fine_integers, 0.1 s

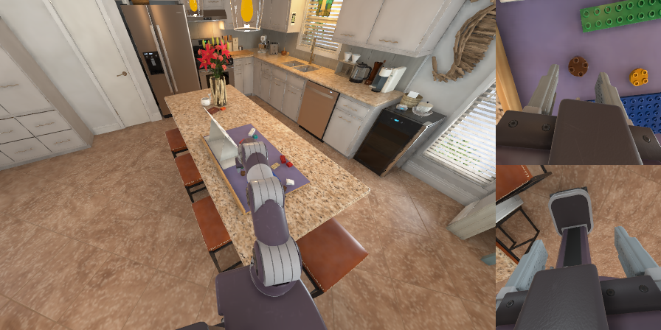R 330 -114 1221, 0 0 -100, 0 -100 0, 94. L 104 784 992, 1 30 -96, 100 -4 0, 52. Base. Head 76 45. Camera -40 83 1743, 17 69 -71, 97 -24 0
32969,-11387,122055,31402,4,-13,9400,10435,78351,99185,-21047,-20175,-3169,5169,0,0,0,13272,7809

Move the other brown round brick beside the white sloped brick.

32988,-11411,122046,31410,2,-24,9400,10458,78461,98765,-21045,-20180,-3170,4869,-1,2,-1,13268,7810
